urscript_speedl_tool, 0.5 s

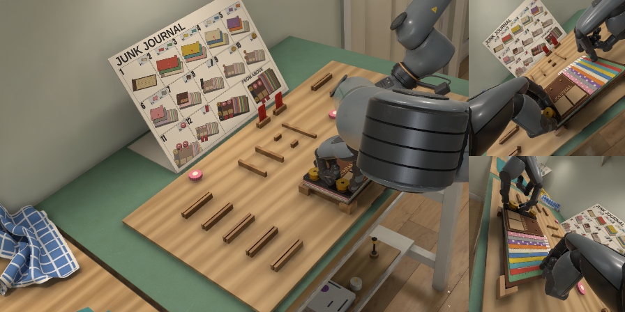R 197 735 975, -16 99 -1, -98 -16 -11, 0, tips 23 42 81, 24 49 124, 6 43 75, -13 40 67. L 114 709 805, 0 100 0, 67 0 -74, 29, tips 17 -25 123, 26 -70 124, 6 -70 124, -13 -41 62. Base. Camera 1581, -9 61 79, 99 14 0

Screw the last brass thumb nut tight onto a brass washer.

speedl(in_tool([0.000, 0.000, 0.000, 0.00, 0.00, 0.00]), a=5) # right
rq_move(255) # right
set_thumb([0.000, 0.000, 0.000]) # right
set_index([0.000, 0.000, 0.000]) # right
set_middle([0.000, 0.000, 0.000]) # right
set_ring([0.000, 0.000, 0.000]) # right
speedl(in_tool([0.000, 0.000, 0.000, 0.00, 0.00, -0.10]), a=5) # left
rq_move(155) # left
set_thumb([0.000, 0.000, 0.000]) # left
set_index([0.000, 0.000, 0.000]) # left
set_middle([0.000, 0.000, 0.000]) # left
set_ring([0.001, 0.001, 0.005]) # left
set_base([0.000, 0.000, 0.000])
